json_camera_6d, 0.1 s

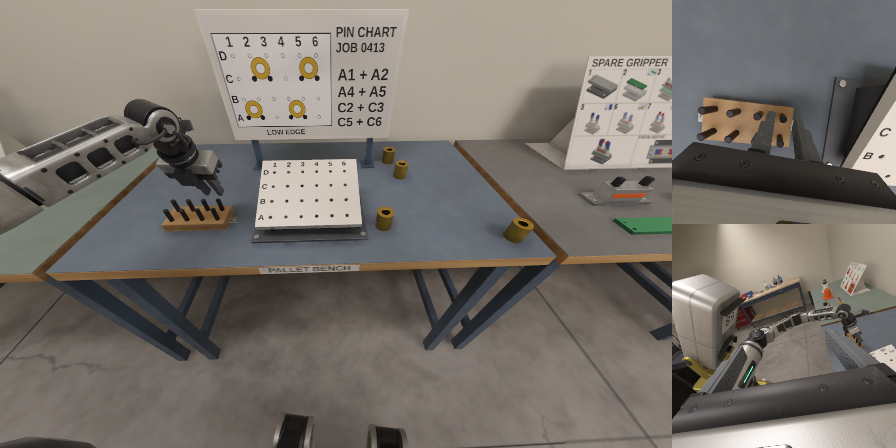R 141 -231 116, -97 26 -4, -18 -57 80, 110. L -321 -88 584, 1 45 89, 100 4 -4, 25. Base. Head 6 44. Camera 435, 0 -72 -70
{"right": {"position": [0.141, -0.231, 0.116], "rotation": [-0.182, -0.780, -0.598, -0.184, -0.571, 0.800], "gripper": 0.110}, "left": {"position": [-0.321, -0.088, 0.584], "rotation": [0.055, -0.893, 0.446, 0.998, 0.043, -0.038], "gripper": 0.025}, "base": [0.000, 0.000, 0.000], "head": [0.104, 0.770]}

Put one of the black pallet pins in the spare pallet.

{"right": {"position": [0.141, -0.231, 0.116], "rotation": [-0.182, -0.780, -0.599, -0.185, -0.571, 0.800], "gripper": 0.110}, "left": {"position": [-0.322, -0.083, 0.589], "rotation": [0.056, -0.897, 0.439, 0.998, 0.043, -0.041], "gripper": 0.025}, "base": [0.000, 0.000, 0.000], "head": [0.106, 0.767]}
